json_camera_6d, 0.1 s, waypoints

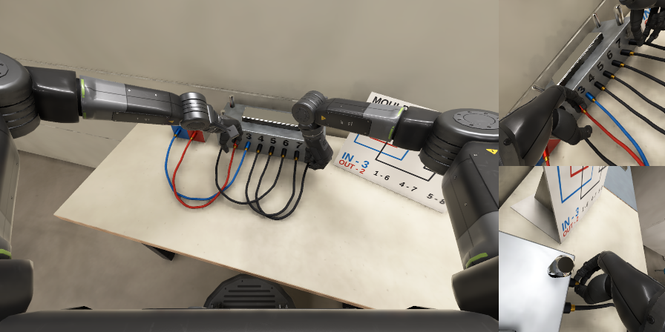R 211 -14 687, -21 47 85, 81 57 -12, 4, tips 14 37 124, 25 54 126, 6 57 126, -10 42 56, -22 42 51. L -61 -72 667, 0 61 79, -56 66 -50, 34, tips 15 -22 124, 24 -71 126, 6 -71 125, -10 -40 66, -21 -39 60. Base. Head 0 52. Camera 591, 0 -61 -79
{"right": {"position": [0.211, -0.014, 0.687], "rotation": [0.543, -0.671, 0.506, 0.813, 0.571, -0.116], "gripper": 0.004, "thumb": [0.014, 0.037, 0.124], "index": [0.025, 0.054, 0.126], "middle": [0.006, 0.057, 0.126], "ring": [-0.010, 0.042, 0.056], "little": [-0.022, 0.042, 0.051]}, "left": {"position": [-0.061, -0.072, 0.667], "rotation": [0.829, 0.445, -0.339, -0.560, 0.658, -0.503], "gripper": 0.034, "thumb": [0.015, -0.022, 0.124], "index": [0.024, -0.071, 0.126], "middle": [0.006, -0.071, 0.125], "ring": [-0.010, -0.040, 0.066], "little": [-0.021, -0.039, 0.060]}, "base": [0.000, 0.000, 0.000], "head": [-0.001, 0.909]}

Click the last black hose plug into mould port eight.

{"right": {"position": [0.213, -0.021, 0.690], "rotation": [0.545, -0.678, 0.494, 0.813, 0.572, -0.111], "gripper": 0.000, "thumb": [0.020, 0.076, 0.101], "index": [0.018, 0.032, 0.115], "middle": [0.004, 0.034, 0.113], "ring": [-0.010, 0.042, 0.056], "little": [-0.021, 0.041, 0.051]}, "left": {"position": [-0.061, -0.072, 0.669], "rotation": [0.831, 0.439, -0.343, -0.557, 0.658, -0.507], "gripper": 0.034, "thumb": [0.015, -0.022, 0.124], "index": [0.024, -0.071, 0.126], "middle": [0.006, -0.071, 0.125], "ring": [-0.010, -0.040, 0.066], "little": [-0.021, -0.039, 0.060]}, "base": [0.000, 0.001, 0.001], "head": [0.007, 0.899]}
